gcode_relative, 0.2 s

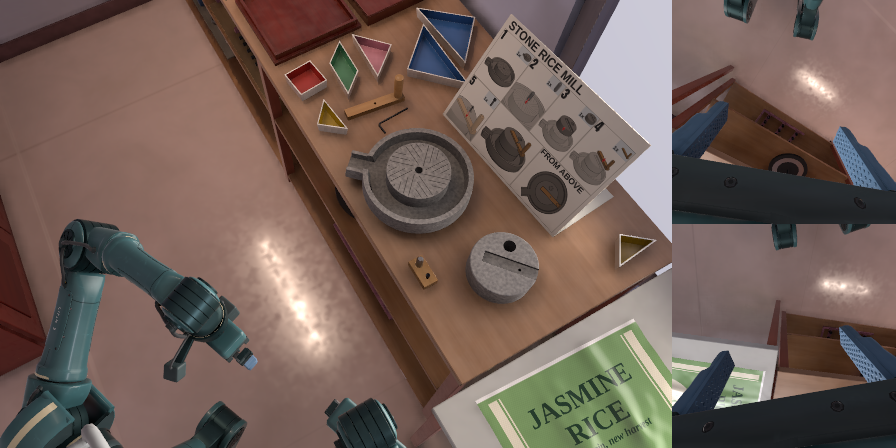R 367 -195 1064, 0 0 -100, 0 100 0, 110. L 340 88 1076, 0 0 -100, 0 100 0, 110. Base. Camera 313 -233 2027, 30 30 -91, 64 -77 -4

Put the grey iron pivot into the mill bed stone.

M100 (base) 21.5 14.5 -1.2
